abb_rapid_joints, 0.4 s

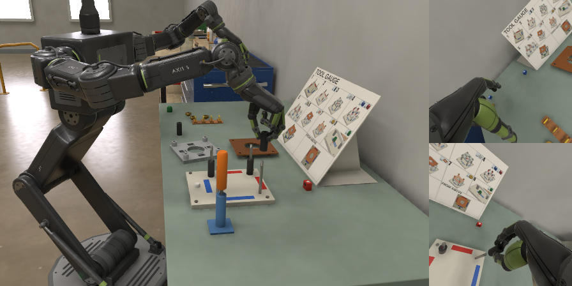R joints 90 29 -73 59 73 -69 14, 685 -202 183, 0 1 -100, 96 26 0, 11, tips 15 32 124, 23 59 125, 6 58 125, -10 42 56, -22 41 51. L joints 97 91 -66 122 80 -90 44, 386 407 250, 0 0 -100, -96 -26 0, 96, tips 15 12 123, 24 -105 124, 6 -106 125, -10 -40 66, -21 -39 60. Torso joints 394. Base. Camera 881 -1076 517, -33 87 -37, 93 36 2
T_ROB_R: MoveAbsJ [90.4,29.3,-73.1,58.8,72.9,-68.5,13.7], vmax, fine, tool0;
T_ROB_R: g_MoveTo 11.2;
T_ROB_R: Set_thumb [14.5,32.3,123.7];
T_ROB_R: Set_index [23.4,59.3,125.3];
T_ROB_R: Set_middle [6.1,57.7,124.8];
T_ROB_R: Set_ring [-10.1,42.4,56.3];
T_ROB_R: Set_little [-21.6,41.4,51.0];
T_ROB_L: MoveAbsJ [97.2,90.5,-66.5,122.2,79.7,-90.1,44.5], vmax, fine, tool0;
T_ROB_L: g_MoveTo 96.0;
T_ROB_L: Set_thumb [15.1,12.3,123.0];
T_ROB_L: Set_index [23.9,-105.4,124.4];
T_ROB_L: Set_middle [6.0,-106.2,125.3];
T_ROB_L: Set_ring [-9.9,-40.1,66.2];
T_ROB_L: Set_little [-21.5,-38.8,60.0];
Set_torso [393.8];
Set_base [0.0,0.0,0.0];

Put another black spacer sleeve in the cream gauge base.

T_ROB_R: MoveAbsJ [90.4,29.1,-73.1,58.1,73.0,-68.4,13.1], vmax, fine, tool0;
T_ROB_R: g_MoveTo 0.0;
T_ROB_R: Set_thumb [15.8,47.6,118.8];
T_ROB_R: Set_index [21.9,50.8,122.3];
T_ROB_R: Set_middle [5.5,50.6,122.2];
T_ROB_R: Set_ring [-10.2,42.6,55.9];
T_ROB_R: Set_little [-20.9,40.6,51.8];
T_ROB_L: MoveAbsJ [97.2,90.2,-66.5,122.3,79.6,-90.3,44.8], vmax, fine, tool0;
T_ROB_L: Set_thumb [15.0,12.0,123.1];
T_ROB_L: Set_index [23.1,-105.6,124.3];
T_ROB_L: Set_ring [-10.0,-40.2,66.1];
T_ROB_L: Set_little [-21.3,-38.9,60.0];
Set_base [-0.2,1.5,0.2];
